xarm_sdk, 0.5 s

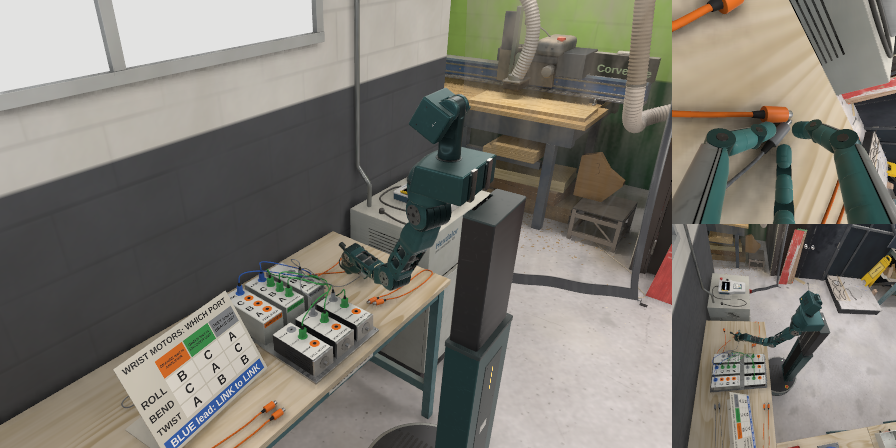R 523 -294 29, -1 -75 -67, -90 -28 33, 22, tips 0 -20 152, 17 10 152, -16 10 152. Base. Camera -559 1183 1252, 56 -67 -48, -78 -63 -2
arm.set_servo_cartesian([522.5, -294.3, 29.2, 153.7, -42.1, -54.5])
arm.set_gripper_position(129)
arm.move_thumb(0.0, -19.7, 152.2)
arm.move_index(17.1, 9.9, 152.4)
arm.move_middle(-16.5, 9.5, 152.1)
base.move(0.0, 0.0, 0.0)

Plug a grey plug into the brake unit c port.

arm.set_servo_cartesian([521.8, -295.4, 26.5, 153.7, -42.1, -54.5])
arm.set_gripper_position(130)
arm.move_thumb(0.0, -19.9, 152.2)
arm.move_index(16.5, 9.8, 151.9)
arm.move_middle(-17.0, 9.4, 152.3)
base.move(-0.1, 0.0, 0.0)
